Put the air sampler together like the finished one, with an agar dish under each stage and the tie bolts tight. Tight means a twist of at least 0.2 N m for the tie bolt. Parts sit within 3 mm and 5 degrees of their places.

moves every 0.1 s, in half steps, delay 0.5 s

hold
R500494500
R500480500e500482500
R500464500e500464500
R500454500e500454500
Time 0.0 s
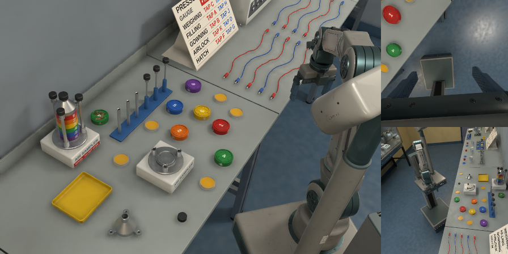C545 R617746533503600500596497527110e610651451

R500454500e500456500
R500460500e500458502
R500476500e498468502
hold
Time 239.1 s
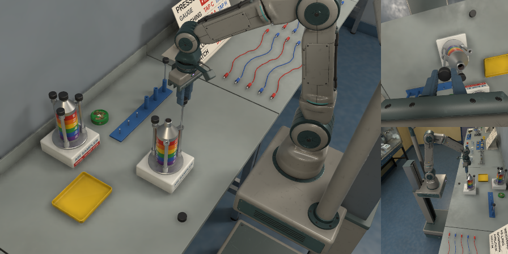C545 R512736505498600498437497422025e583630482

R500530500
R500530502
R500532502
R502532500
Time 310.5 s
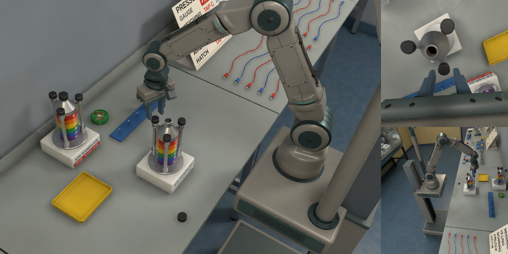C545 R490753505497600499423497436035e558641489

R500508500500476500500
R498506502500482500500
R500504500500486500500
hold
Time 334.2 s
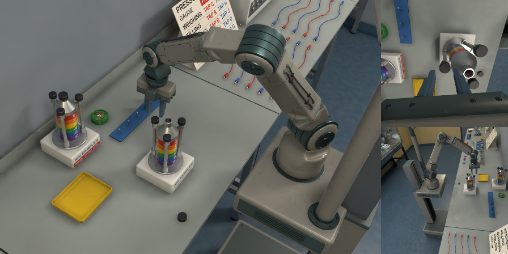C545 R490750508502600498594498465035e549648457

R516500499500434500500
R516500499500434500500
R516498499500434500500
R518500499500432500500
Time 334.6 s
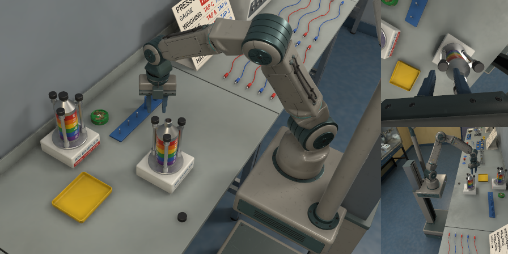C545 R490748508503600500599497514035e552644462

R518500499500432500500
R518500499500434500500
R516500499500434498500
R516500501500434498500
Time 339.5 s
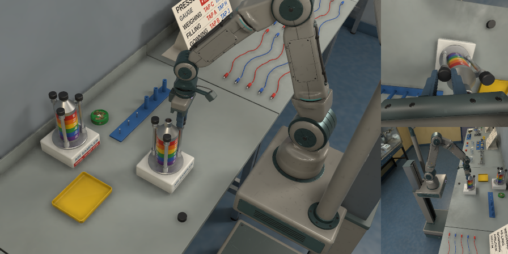C545 R512759505498600498467498406025e571635493

R500500500500568500500
R500500500500588500500
R500500500500596500500
R500500500500598500500
R500500500500598500500
R500500500498600500500
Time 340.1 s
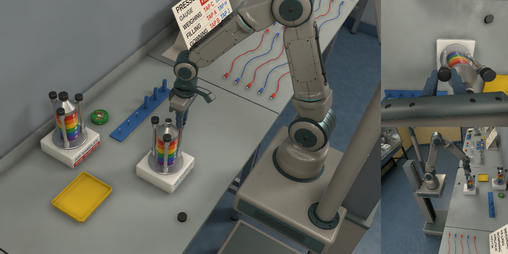C545 R512759505498600498453497412025e571635492

R500500500498600500500
R500500500500598500500
R500500500500598500500
R500500498500598500500
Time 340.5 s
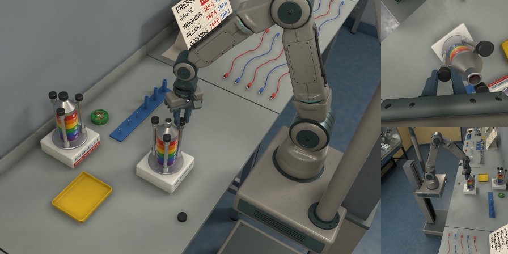C545 R511759505497600500408497460025e570635489

R500500500500598500500
R500498500500598500500
R500498500500598500500
R500498500500598500500
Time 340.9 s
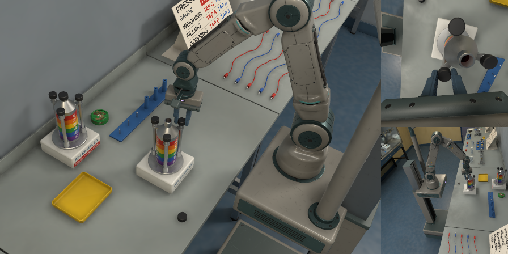C545 R511759505498600501405497532025e569635486

R498498500500598500500
R498498500500598500500
R498498500500600500500
R498498500500600500500
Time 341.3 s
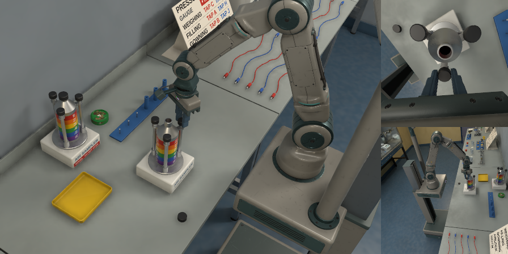C545 R510759505499600503450497587025e568635483

R498498500500598500500
R498498500500598500500e492504475
R498498500500598500500
R498498500500598500500
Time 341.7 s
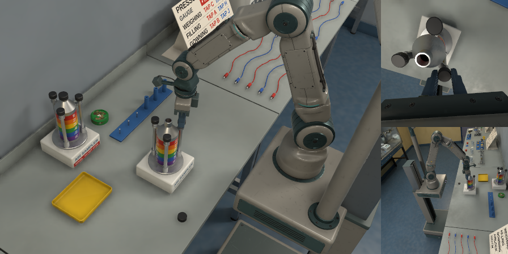C545 R510759506501600502520497598025e566636480

R498498500500598500500
R500498500500600500500
R500498502502600500500
R500498502502598500500
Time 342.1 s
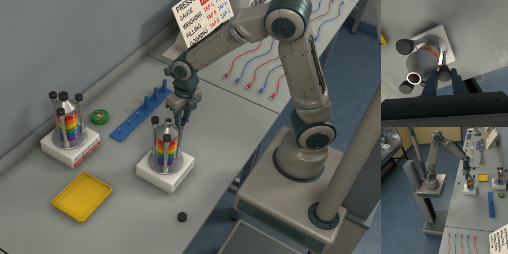C545 R510759507503600501580497559025e565636476

R500498500500598500500
R500498500500598500500e489508467
R500498500500598500500
R500498500500598500500
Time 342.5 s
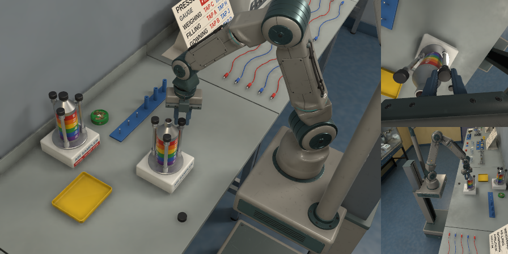C545 R511759507503600498600497491025e563637472

R500498500502598500500
R500498500502598500500
R500498500500598500500
R500498500500596500500
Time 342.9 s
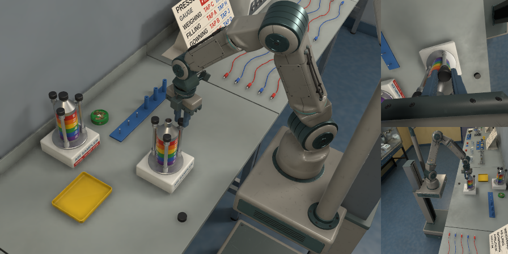C545 R512759507501600497568497427025e561639466

R500498500500578500500
R500498500500556500500
R500498500502530500500
hold
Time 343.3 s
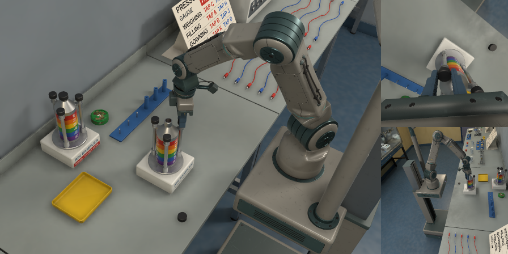C545 R512759506499600497503497400025e558641459

hold
R500496500500500500514
R500496500500500500509
R502496500
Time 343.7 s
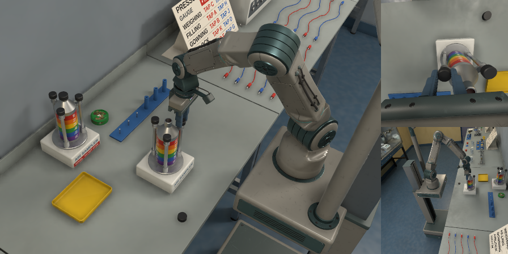C545 R512759505498600498448497415025e555644453

R502500500500496500500
R500500500500478500500
R500500500500456500500
R500500500500428500500
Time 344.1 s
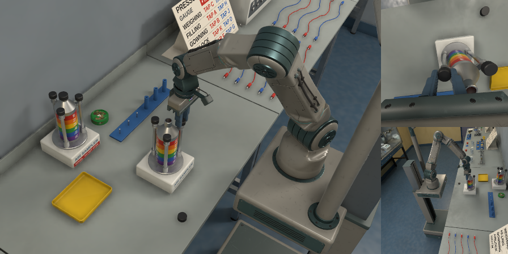C545 R512759505498600499444498417036e555645452

R502500502500408500500
R500500502500398500500
R500498500500396500500
R500498500500396500500
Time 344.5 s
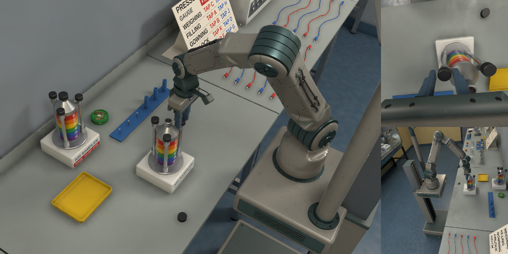C545 R512759505498600498449498414034e556644452

R500500500500396500500
R500500500500396500500e508492527
R500498500500396500500
R500500500500396500500
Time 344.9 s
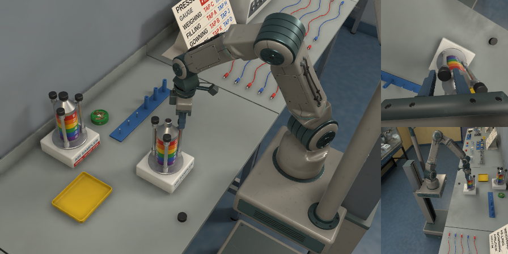C545 R512759506499600498509498400034e559641460

R500500502500396500500
R500500500500396498500
R500500500500396498500
R500500500500396500500
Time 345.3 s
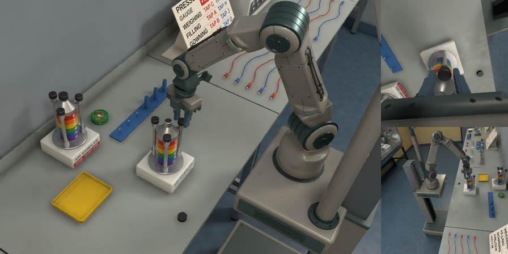C545 R512759507501600498576498435034e562638467

R502498500500396500500
R502498500500396500500
R500500500500396500500
R500500500500396500500
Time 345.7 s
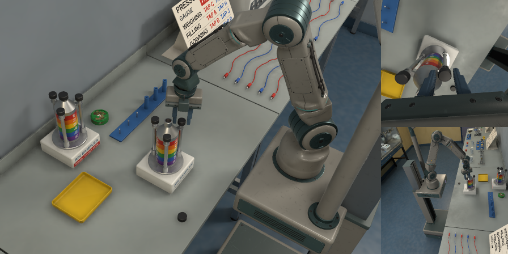C545 R511759507503600500600497506034e564636472

R500500500500396500500
R500500500500396500500e504500512
R500500502500396500500
R500500500500396498500
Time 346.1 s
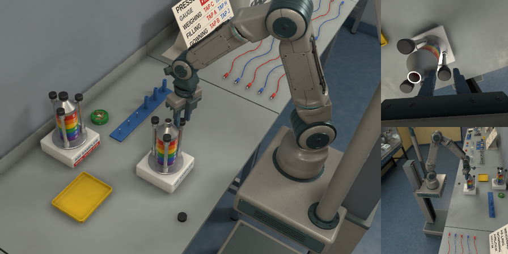C545 R510758507502600502567497574034e566636477

R500500500500396500500
R500500500500396500500
R500500500500396500500
R500500500500396500500
